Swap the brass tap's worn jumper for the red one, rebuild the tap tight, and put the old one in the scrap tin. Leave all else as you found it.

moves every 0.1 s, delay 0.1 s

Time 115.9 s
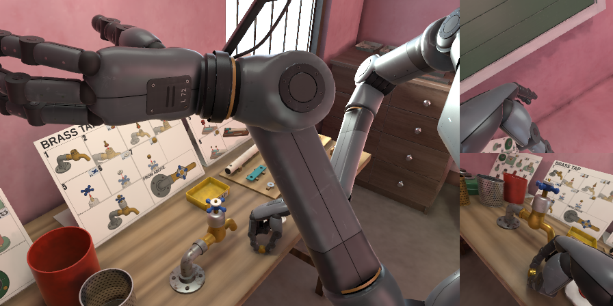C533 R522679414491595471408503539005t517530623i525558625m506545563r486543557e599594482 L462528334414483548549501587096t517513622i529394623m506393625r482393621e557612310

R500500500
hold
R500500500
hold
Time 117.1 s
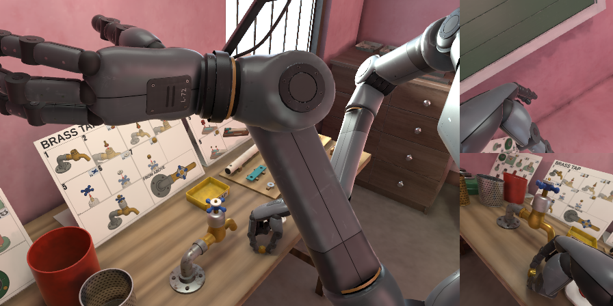C533 R522679414491595471408503539008t517528623i525560625m506545563r486543557e599594482 L462528333414483548549501587096t517513622i529394623m506393625r482393621e557612310

Rt500495500i500506500m500500501r500500501
Rt500494500i501508500m500499505r500499505
Rt500497500m500498507r500497506
Rm500498507r500498507
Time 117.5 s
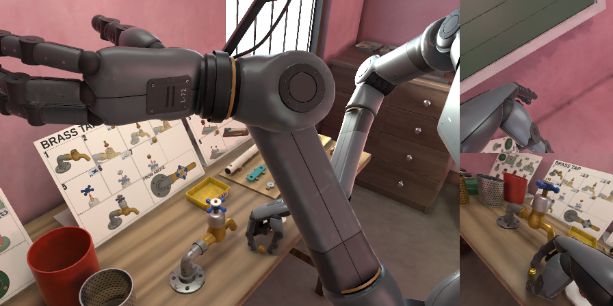C533 R522679414491595471408503539016t517523623i525568625m506544567r487541561e599594482 L462528333414483548549501587096t517513622i529394623m506393625r482393621e557612310

R500499499t500501500m500500506r500499505
R500498498506497499500m500501505r500500504
R499497497513495499500
R498498496516496499500m500500502
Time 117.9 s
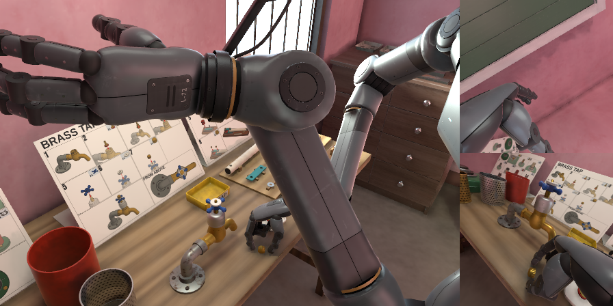C533 R522679413492597476407501537016t517524623i525569625m506544574r487540566e598594482 L463528334414483548549501587096t517513622i529394623m506393625r482393621e557612310

R499499496517498498500
R500499496517500498500
R500499496517500498500e481508484
R500500496518500498500
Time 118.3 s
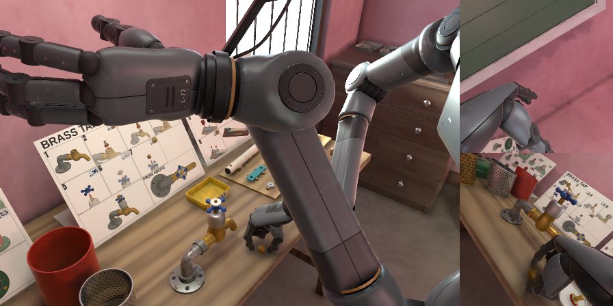C533 R522678412495600504406494534016t517524623i525569625m506544575r487540567e590597475 L462528333414483548549501587096t517513622i529394623m506393625r482393621e557612310

R499500497518500498500
R500500497517500497500
R499500497517500498500
R500501496517500498500
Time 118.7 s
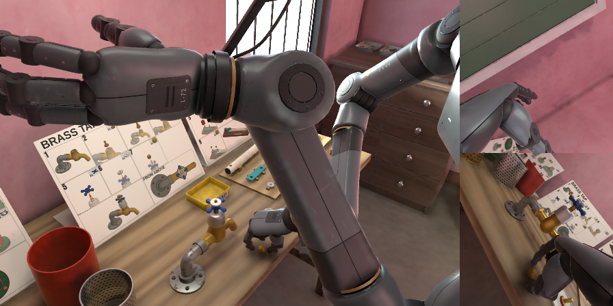C533 R522678412497596529406488531016t517524623i525569625m506544575r487540567e583602466 L462528333414483548549501587096t517513622i529394623m506393625r482393621e557612310

R500501496517500498500e484507477
R500501497517500498500
R499502498517500498500
R499502497517500498500
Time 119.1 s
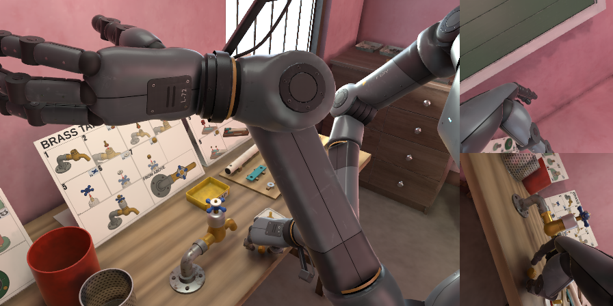C533 R522678412499587550406483528015t516524623i525569625m506544575r487540567e579604459 L462528333414483548549501587096t517513622i529394623m506393625r482393621e557612310

R500503497517500498500t501500501
R500502498511500498500
Rt501499501
hold
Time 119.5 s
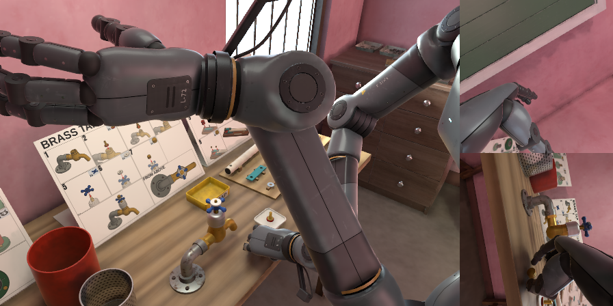C533 R522678411502575566405481525015t516525624i525569625m506544575r487540567e575607449 L462528333414483548549501587096t517513622i529394623m506393625r482393621e557612310

Rt501498500
hold
R501501501
R501501502500500499500t501502500i500497500
R501501502500500498500t500505500i499494500
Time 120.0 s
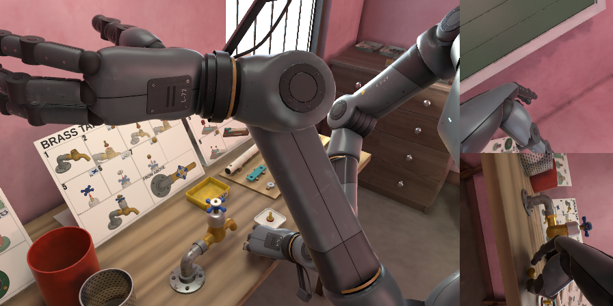C533 R522678411502575566405481525014t517525624i525569625m506544575r487540567e575607449 L462528333414483548549501587096t517513622i529394623m506393625r482393621e557612310

Ri499494500
Rt500504500i499494500
Rt500504500i499493500
Rt500504500i499493500
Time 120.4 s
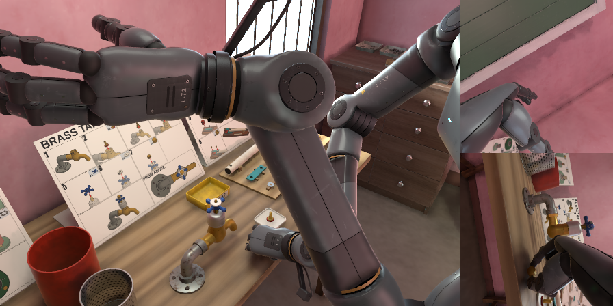C533 R522678412503575566405482525006t516530624i525562625m506544575r487540567e576607449 L462528334414483549549501587096t517513622i529394623m506393625r482393621e557612310

Rt501500500i500497499
Rt501504498i499494497m500500499r500500499
Rt501509497i499491496m500500497r500500497
Rt501511497
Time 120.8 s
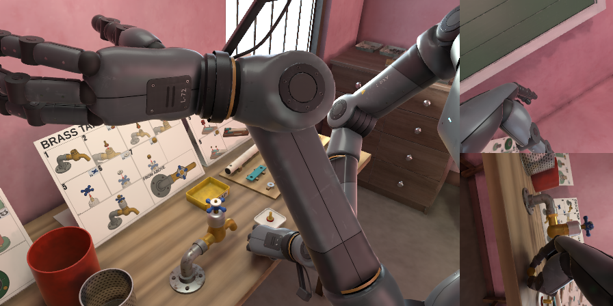C533 R522678412503575566405482525005t516530623i525559625m506544574r487540566e576607449 L462528333414483548549501587096t517513622i529394623m506393625r482393621e557612310

Rm500500497r500500497
Rt502506499i499495498m500500497r500500497
Rt503504499i500497499m500500497r500500497
Rm500500497r500501498
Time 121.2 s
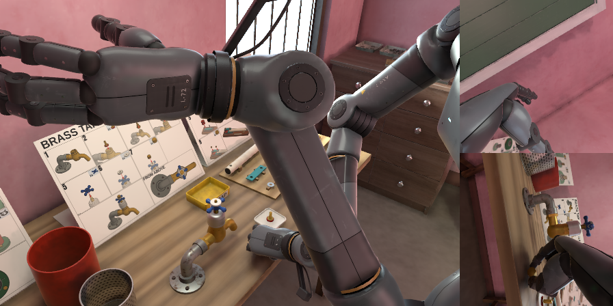C533 R522678412503575566405482525004t515531623i525559625m506544571r487540562e576607449 L462528333414483548549501587096t517513622i529394623m506393625r482393621e557612310

Rt502504499
Rt501504499
R500498499
R500496500499500500500
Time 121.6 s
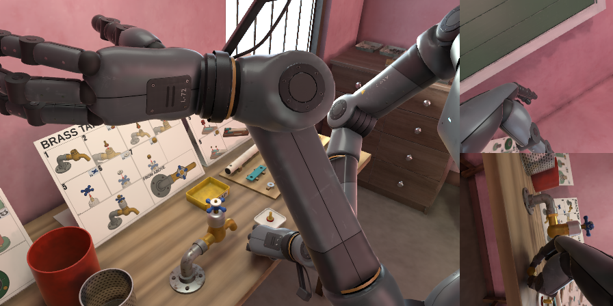C533 R522678412503575566405482525005t517531623i525560625m506544568r487541560e576607449 L462528333414483548549501587096t517513622i529394623m506393625r482393621e557612310

R500494502493500502500
R501494503486500504500e506492524
R501495504483500504500
R501497504482500503500
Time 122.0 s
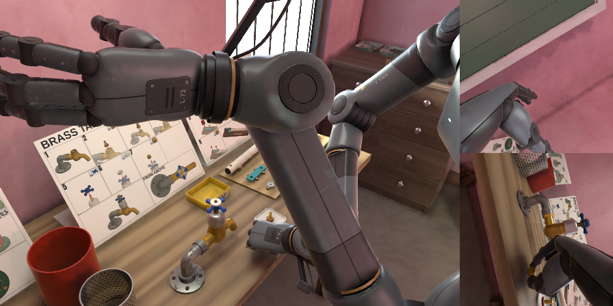C533 R522676412500584555405483527005t517531623i525560625m506544568r487541560e578604457 L462528333414483549549501587096t517513622i529394623m506393625r482393621e557612310

R501499503482500502500
R501500503481500502500
R500499503481500502500
R501500504482500502500i499495499e515489523
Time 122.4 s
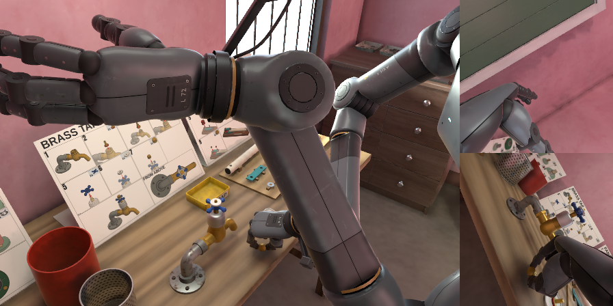C533 R522676412498595530406488531005t517531623i525560625m506544568r487541560e584601468 L462528333414483549549501587096t517513622i529394623m506393625r482393621e557612310

R501500504482500503500t500504499i500496499e514488522
R501500503482500503500t500505499i499495498e516488520
R500500503482500502500i500494498
R500500503482500502500t501506499m500500499r500501499
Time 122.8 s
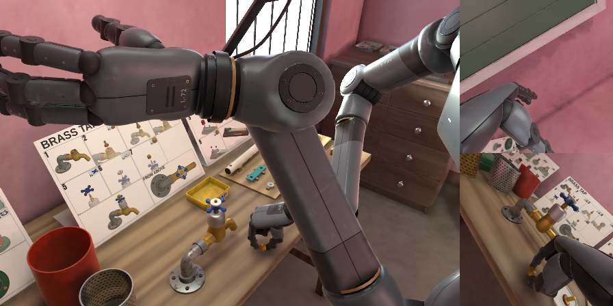C533 R522676413495600507406493533004t516531623i525559625m506544568r487541560e589597475 L462528334414483549549501587096t517513622i529394623m506393625r482393621e557612310

R501501504482500502500t502507498i500494498m500501498r500501498
R501501504481500502500t502508498i499493498
R500501503481500503500t502508498i499492497m500501498r500501498
R501502503482500503500t502508498i499491497m500500498e517494509
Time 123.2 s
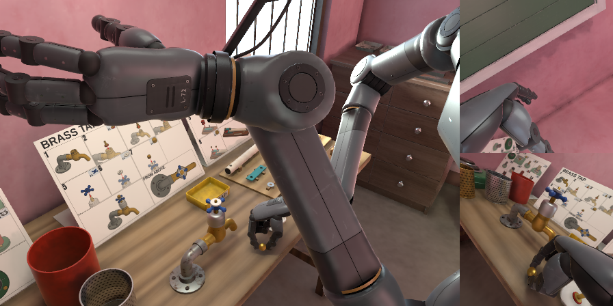C533 R522677413492597476406501534004t516531623i525559625m506545566r487542559e599592483 L462528334414483549549501587096t517513622i529394623m506393625r482393621e557612310

R501503504482500502500t502509498m500500498r500500498
R500504503482500502500r500500499
R501504502488500501500m500500499
hold
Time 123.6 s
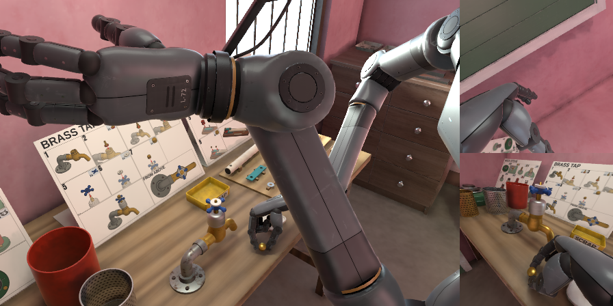C533 R523678414490587452406507533004t516531623i525559625m506545564r486543557e606592485 L462528334414483549549501587096t517513622i529394623m506393625r482393621e557612310

Rt502506499i499494498
Rt502503499i500496499m500500501r500500501
Rm500500503r500499502
R500501500t502504499m500499503r500499503
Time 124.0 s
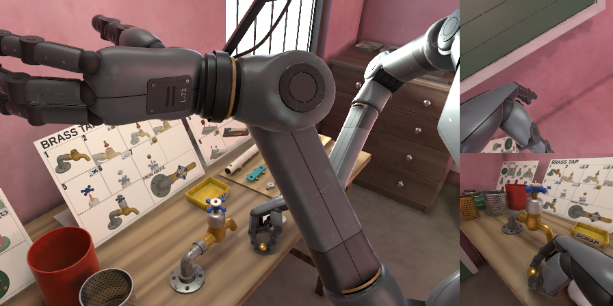C533 R523678414490586451406508533005t516531623i525559625m506545564r486543557e606592485 L462528333414483548549501587096t517513622i529394623m506393625r482393621e557612310

R500503500m500499503
R500504500
R500503500
R500503500
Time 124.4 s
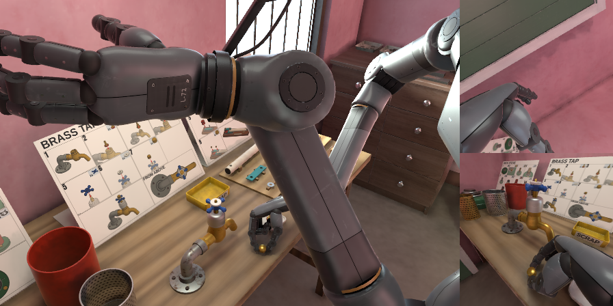C533 R523679414490586451406508533005t517530623i525559625m506544567r487542560e606593484 L462528334414483548549501587096t517513622i529394623m506393625r482393621e557612310

R500503500
R500500500r500500501
Rt500505499
hold
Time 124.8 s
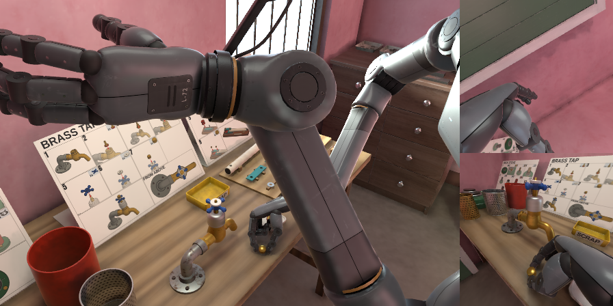C533 R523679414490586451406508533005t517530623i525559625m506544568r487542560e606593484 L463528334414483548549501587096t517513622i529394623m506393625r482393621e558612310

Ri500495498r500500499
hold
hold
Rt501504499i500497499
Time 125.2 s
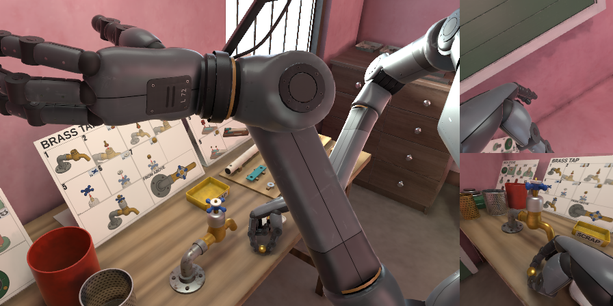C533 R523679414490587451406508533004t516530623i525559625m506544568r487542560e606593484 L462528333414483548549501587096t517513622i529394623m506393625r482393621e557612310

R500500500t500501500i500499500
Rt500499500i500501500r500500501
Rt500498500i500501500
Rt500497500i500502500
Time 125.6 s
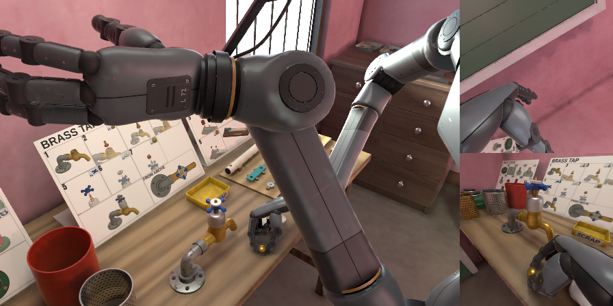C533 R522679414490587451406508533006t516530623i525561625m506544568r487542560e606593484 L462528333414483548549501587096t517513622i529394623m506393625r482393621e557612310

Rt500497500i500502500
Rt500493500i501507500m500500502r500500501
Ri501508500m500500504r500499503
Rm500500505r500499504
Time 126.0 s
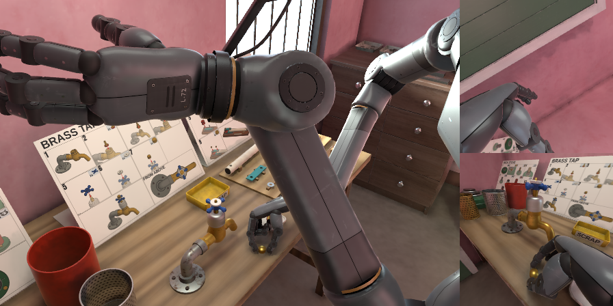C533 R523679414490587451406508533013t516525623i525565625m506544569r487542561e606593484 L462528333414483548549501587096t517513622i529394623m506393625r482393621e557612310

Rt500499500m500500504r500499504
Rm500500503
Rr500500502
R500498500
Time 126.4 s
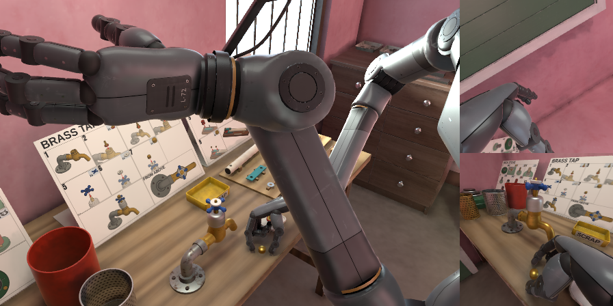C533 R523679414490587451406508533018t516522623i526570625m506543574r487540566e606593484 L462528334414483548549501587096t517513622i529394623m506393625r482393621e557612310

R500491500m500500501r500500501
R500486500
R500485500
R500488500
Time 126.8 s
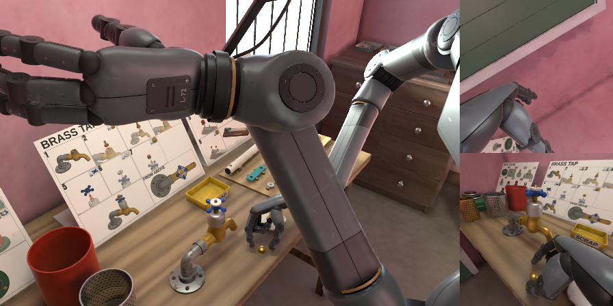C533 R523675414490587451406508533018t516522623i526570625m506543575r487540567e606590486 L462528334414483548549501587096t517513622i529394623m506393625r482393621e557612310

R500493500
hold
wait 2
R500496500500500501500
R500490500501499503500
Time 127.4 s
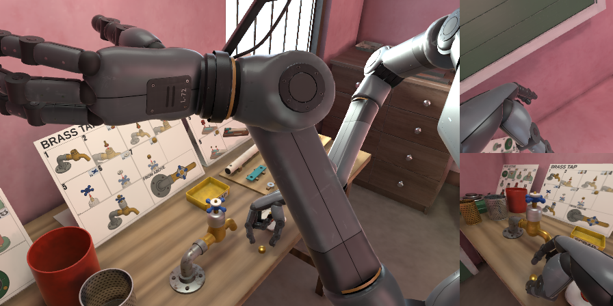C533 R522673414490587451406507533018t516522623i526570625m506543575r487540567e606589487 L462528334414483548549501587096t517513622i529394623m506393625r482393621e557612310

R500479500504498506500
R500468499506498510500e506490507
R499461498508497514500e507489507
R496457498510497515500e504489506
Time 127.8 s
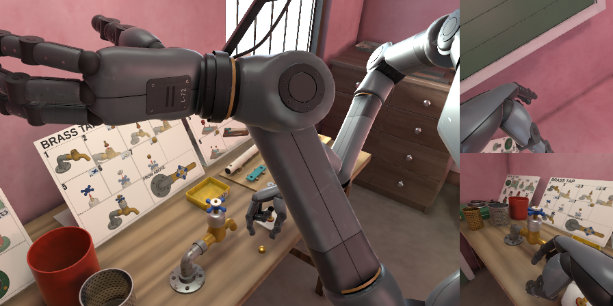C533 R522662414481588456405494531018t516522623i526570625m506543575r487540567e609585489 L462528334414483549549501587096t517513622i529394623m506393625r482393621e557612310

R490453498513497511500
R483450497515497507500
R475454497515497500500
R469462497515497493500
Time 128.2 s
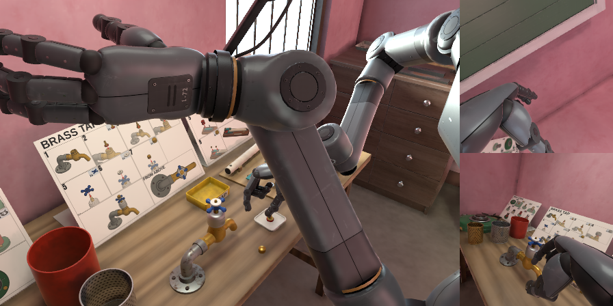C533 R518644413469590470406476524018t516522623i526570625m506543575r487540567e606581491 L463528334414483548549501587096t517513622i529394623m506393625r482393621e557612310

R465474497514497488500e450481493
R464485497513497486500
R465497497512497486500
R468505497510497486500
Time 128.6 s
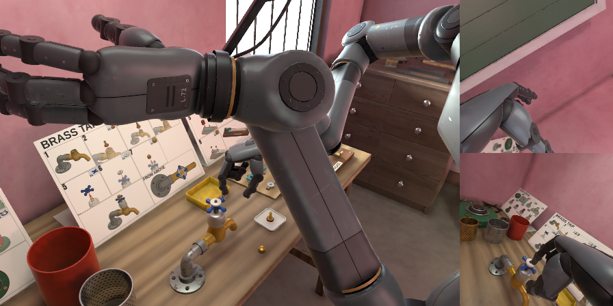C533 R504633413484598489402486516018t516522623i526570625m506543575r487540567e586573488 L462528333414483548549501587096t517513622i529394623m506393625r482393621e558611310

R478510498507498490500
R489510499504499495500
R497507500502499498500
hold
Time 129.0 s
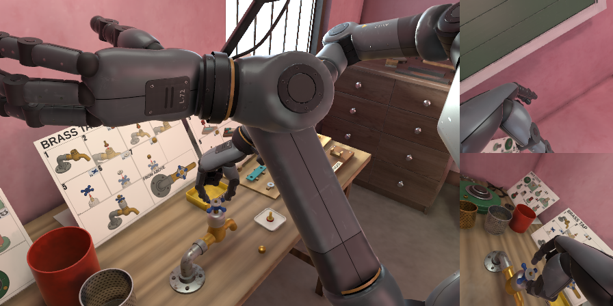C533 R494637412500600500401500512018t516522623i526570625m506543575r487540567e573573481 L462528333414483548549501587096t517513622i529394623m506393625r482393621e558611310

hold
hold
hold
Rt500497501i500505501
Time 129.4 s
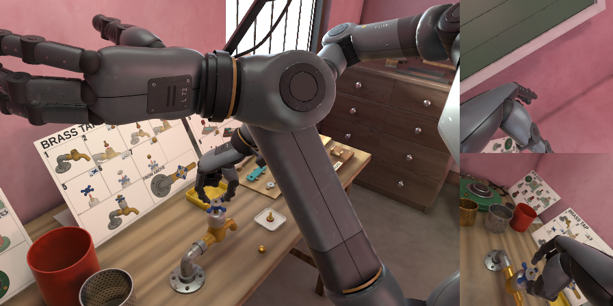C533 R494637412500600500401500511018t516522623i526570625m506543575r487540567e573573481 L462528334414483548549501587096t517513622i529394623m506393625r482393621e558611310

Rt500486502i501517502
Rt500474501i502527501
Rt501470498i503528498
Rt501478496i502519496
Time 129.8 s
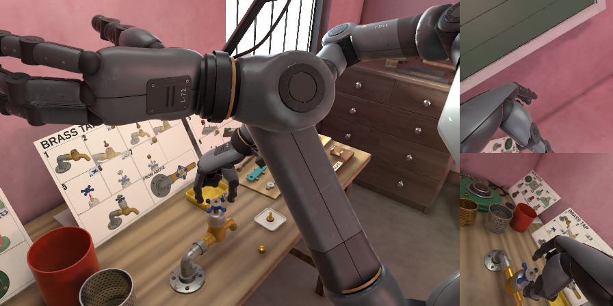C533 R494637412500600500401500511048t516503626i528592627m506543575r487540567e574573481 L462528334414483549549501587096t517513622i529394623m506393625r482393621e558611310

hold
hold
Ri500503499
hold
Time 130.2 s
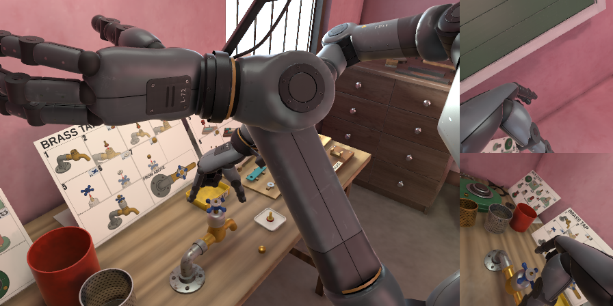C533 R494637412500600500401500511069t517487622i529603625m506543575r487540567e574573481 L462528333414483548549501587096t517513622i529394623m506393625r482393621e558611310

R500501500t500509502i500499501
R500507500t499515502i499492501
R500515500t500517498i499489501
R500517500t500513493i499488498e499504498
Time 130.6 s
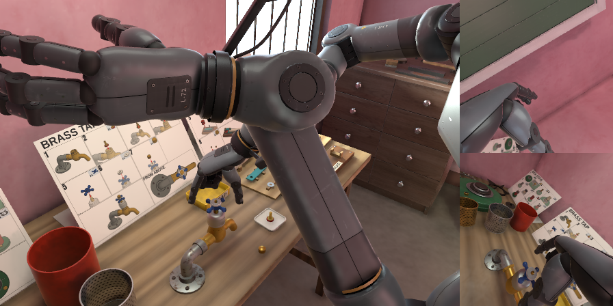C533 R494640412500600500401500511052t517501623i528596625m506543575r487540567e574575480 L462528333414483548549501587096t517513622i529394623m506393625r482393621e558611310

R500514500t500508493i499495499e499504498
R500508500t500504493i500496497
Rt500504493i500495493
R500501500t500504493i500494493
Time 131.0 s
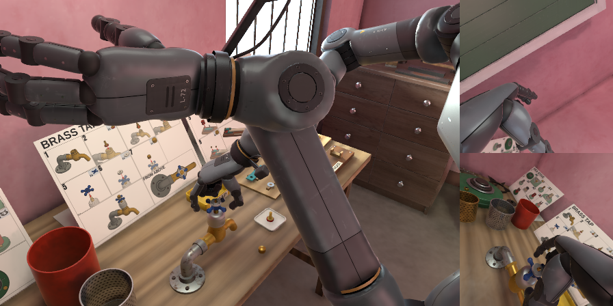C533 R494644412500600500401500511040t517509615i527588623m506543575r487540567e573576480 L462528334414483548549501587096t517513622i529394623m506393625r482393621e557612310

Rt500505494i500495493
Rt500505496i500496493
Rt500505498i500496493
Rt500504499i500496495
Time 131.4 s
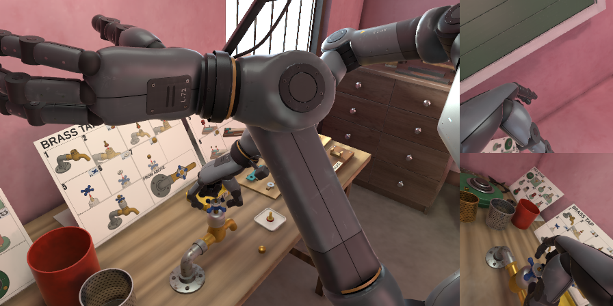C533 R494644412500600500401500511029t517516608i527580612m506543575r487540567e573576480 L462528333414483548549501587096t517513622i529394623m506393625r482393621e557612310

Rt500505500i500495498
Ri500495499
Rt500503500
Ri500495500
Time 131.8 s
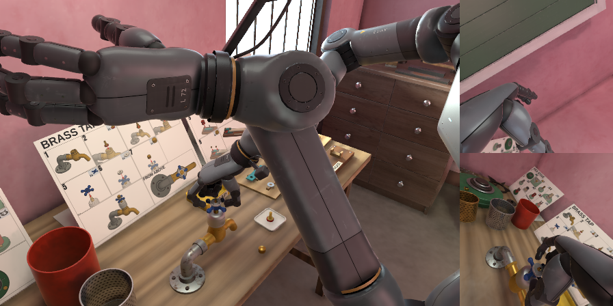C533 R494644412500600500401500511021t517521608i526574609m506543575r487540567e573576480 L462528333414483548549501587096t517513622i529394623m506393625r482393621e557612310

Rt500501500i500495500
Rt500501500i500495500
Rt500502500i500495500
Rt500503500i500495500
